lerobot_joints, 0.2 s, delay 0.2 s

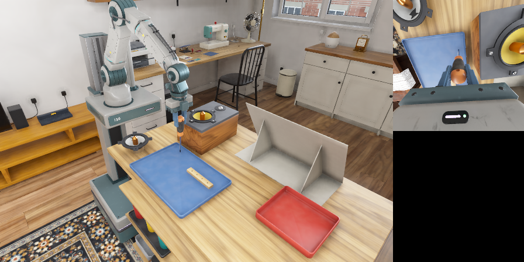R joints 2 28 12 103 -6 49 13, 553 89 179, 0 0 -100, 0 100 0, 32. Torso joints 553. Base. Camera 1314 -453 718, -65 54 -53, 64 77 0
{"j1.pos": 1.6, "j2.pos": 28.1, "j3.pos": 11.8, "j4.pos": 103.4, "j5.pos": -5.6, "j6.pos": 49.2, "j7.pos": 12.7, "grip.pos": 29, "t1.pos": 553.2, "forward.pos": 0.0, "left.pos": 0.0, "turn_left.pos": 0.0}

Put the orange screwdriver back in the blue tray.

{"j1.pos": 0.8, "j2.pos": 37.3, "j3.pos": 11.0, "j4.pos": 90.5, "j5.pos": -6.6, "j6.pos": 52.9, "j7.pos": 12.2, "grip.pos": 26, "t1.pos": 552.8, "forward.pos": 0.0, "left.pos": 0.0, "turn_left.pos": 0.0}
